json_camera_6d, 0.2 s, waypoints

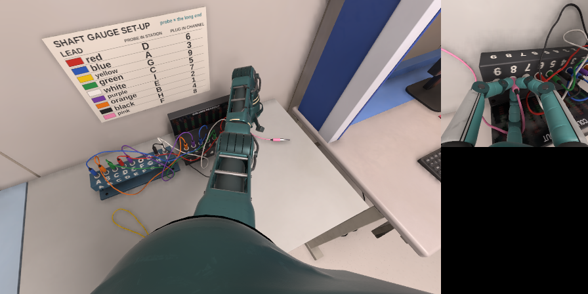R 61 -79 836, -34 50 80, -94 -26 -24, 6, tips 0 -11 151, 9 5 151, -10 6 152. Base. Camera 1588, 0 -56 -83
{"arm": {"position": [0.061, -0.079, 0.836], "rotation": [-0.093, 0.827, -0.555, -0.935, -0.263, -0.236], "gripper": 0.006, "thumb": [0.000, -0.011, 0.151], "index": [0.009, 0.005, 0.151], "middle": [-0.010, 0.006, 0.152]}, "base": [0.000, 0.000, 0.000]}

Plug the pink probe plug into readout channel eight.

{"arm": {"position": [0.060, -0.069, 0.849], "rotation": [-0.094, 0.821, -0.564, -0.935, -0.267, -0.234], "gripper": 0.034, "thumb": [0.000, 0.018, 0.132], "index": [-0.024, -0.014, 0.120], "middle": [0.027, -0.015, 0.118]}, "base": [0.000, 0.000, 0.000]}
